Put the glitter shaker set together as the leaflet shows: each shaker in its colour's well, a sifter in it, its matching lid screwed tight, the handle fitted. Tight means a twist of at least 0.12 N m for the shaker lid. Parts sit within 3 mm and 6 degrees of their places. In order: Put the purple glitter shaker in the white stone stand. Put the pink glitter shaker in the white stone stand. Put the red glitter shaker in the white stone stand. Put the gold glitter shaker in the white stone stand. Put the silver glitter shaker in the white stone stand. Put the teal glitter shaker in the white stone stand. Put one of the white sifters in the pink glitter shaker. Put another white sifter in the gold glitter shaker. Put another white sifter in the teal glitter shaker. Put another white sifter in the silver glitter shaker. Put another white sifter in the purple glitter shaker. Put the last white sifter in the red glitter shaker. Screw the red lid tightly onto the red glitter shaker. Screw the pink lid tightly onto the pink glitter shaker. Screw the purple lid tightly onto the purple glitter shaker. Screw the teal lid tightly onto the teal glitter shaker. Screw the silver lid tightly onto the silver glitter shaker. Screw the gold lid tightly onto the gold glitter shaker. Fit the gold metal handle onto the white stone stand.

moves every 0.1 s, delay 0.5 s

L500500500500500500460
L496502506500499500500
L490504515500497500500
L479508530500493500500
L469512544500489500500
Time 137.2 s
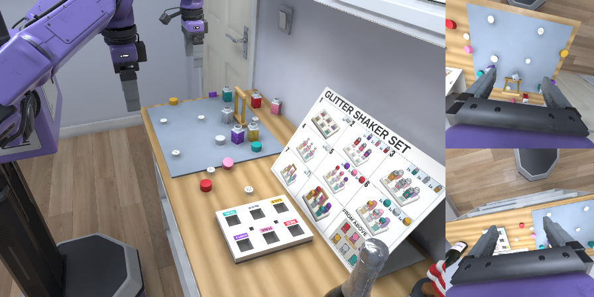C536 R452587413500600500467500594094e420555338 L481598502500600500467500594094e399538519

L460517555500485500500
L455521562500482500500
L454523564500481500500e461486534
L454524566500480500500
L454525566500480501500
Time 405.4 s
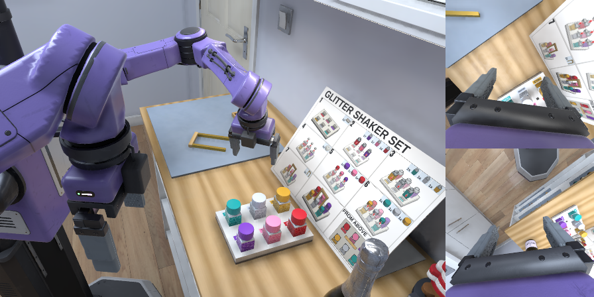C536 R470587318500600500510500600094e411555263 L525631424519594527584498446093e478582489

L498501522504513495500
hold
hold
L500501501500501500500
hold
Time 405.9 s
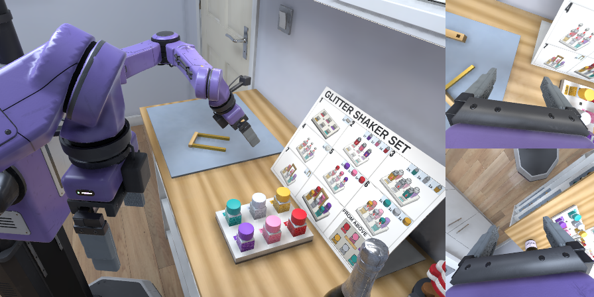C536 R470587318500600500510500600094e411556263 L522634451553582520537499407093e451590514

hold
hold
hold
B496500500
B485500500
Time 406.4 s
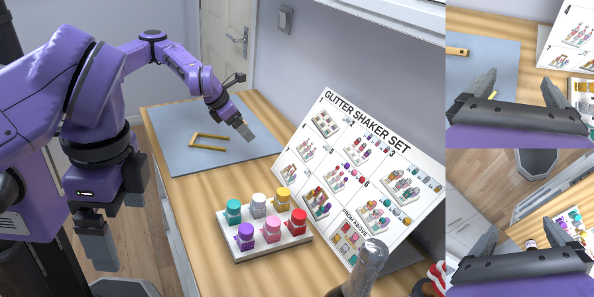C536 R470587318500600500510500600094e411556263 L522634455557580518529500404093e447590516

B469500500
B455500499
B445500499
L496497500 B442500499
B445500499
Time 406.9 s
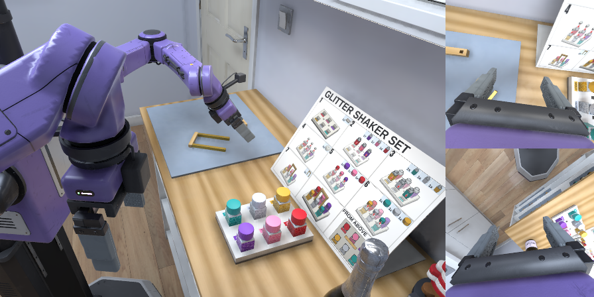C536 R470587318499600500510500600094e409556264 L521634455557580517529500404093e444590517

B454500499
B467500500
B483500500
hold
hold
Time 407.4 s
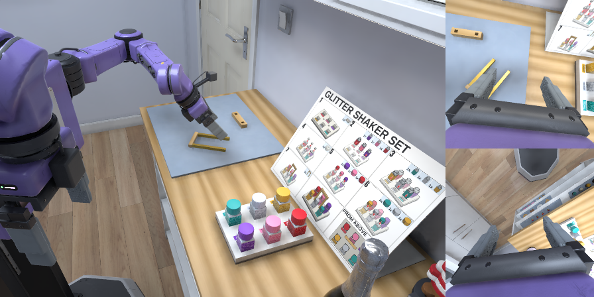C536 R444587321500600500510500600094e383556266 L495633457557580517529500404093e418590519

hold
hold
hold
hold
hold
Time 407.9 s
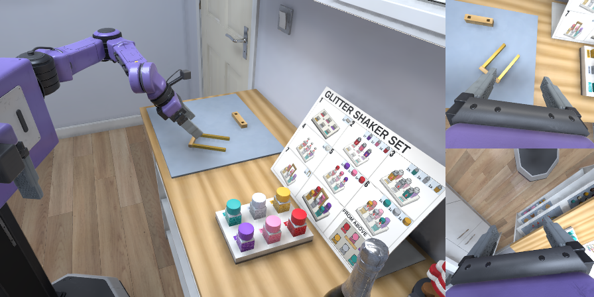C536 R433587321500600500510500600094e373556267 L484634458557580517528500404093e410590520

hold
hold
hold
L500487501500501499500
L501472501500503499500
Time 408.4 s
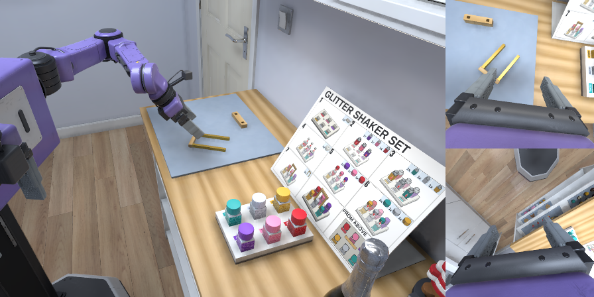C536 R433587322500600500510500600094e374556267 L484634458557580517528500404093e410590520

L502449501501505498500
L501432501501508497500
L499421500501509496500
L497419501501510496500
L494428507500510496500
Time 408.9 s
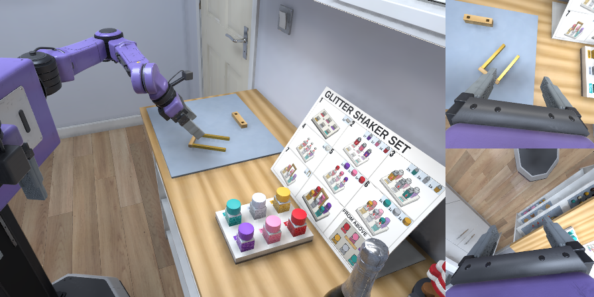C536 R433587322500600500510500600094e374556267 L485632458558580517528500404093e409590520

L493443518500509497500
L491462535500509496500
L489479550500509496500
L489498555500509496500
L490515551501509496500
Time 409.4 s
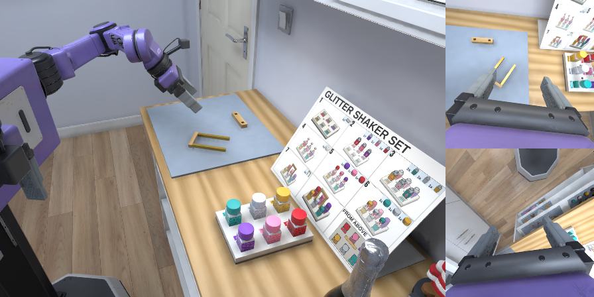C536 R433587321500600500510500600094e374556267 L485605459563577511517500402093e407584521

L493536536501509496500e438514505
L496554522501510496500
L499569510500511496500
L500577504500512495500
L500584501499512495500
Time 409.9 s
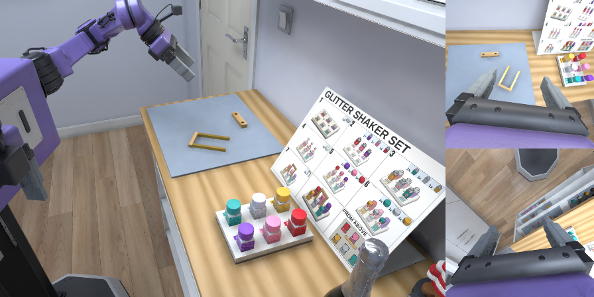C536 R433587322500600500510500600094e374556267 L481593474567574503505500400093e387588526

L500587500499511495500
L499583499499510496500
L499575498499509496500
L499560498499507497500
L500544497500505498500
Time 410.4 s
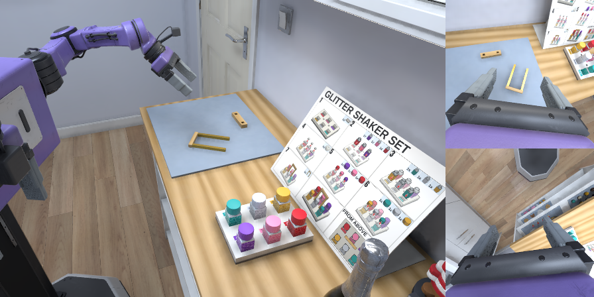C536 R433587321500600500510500600094e374556267 L480617482571570493490500400093e368592525

L500526497500503499500
hold
hold
hold
hold
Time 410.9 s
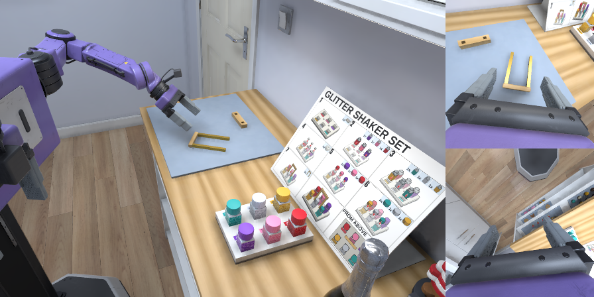C536 R433587321500600500510500600094e374556267 L481646482573566483478500402093e366593525

L500511501500499500500
L500521501500498500500
L500528501
L500526501
L500518501
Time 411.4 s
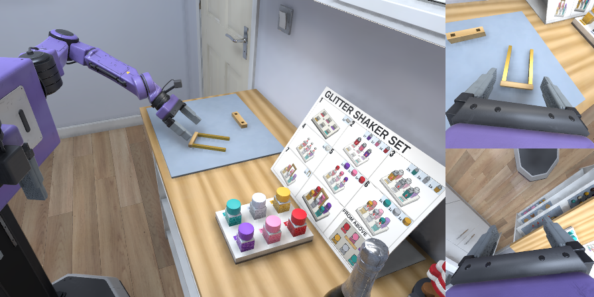C536 R433587321500600500510500600094e374556267 L481651481574565482476500403093e367593525

hold
hold
L499501500500499500460
L500500500500499501460
L500500500500500501460
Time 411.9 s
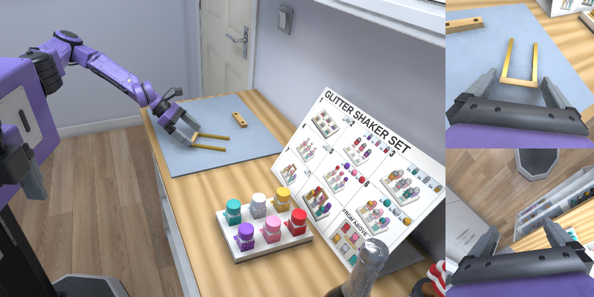C536 R433587322500600500510500600094e374556267 L481659481574565483478500402093e370594525

L500500500500500501490
L500501500500500500490
L500501499500500500490
hold
hold
